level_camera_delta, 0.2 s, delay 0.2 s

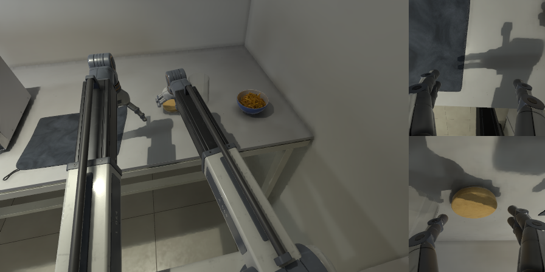R -154 608 777, -22 81 54, -93 0 -38, 110, tips 0 -63 147, 12 64 148, -12 65 148. L -317 569 591, 0 100 0, 98 0 21, 126, tips 0 75 145, 12 -74 147, -12 -74 147. Camera 666, 0 74 67, 100 0 0

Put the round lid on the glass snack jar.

R498503505499500500507t500495498i500503498m500501498 L500500500
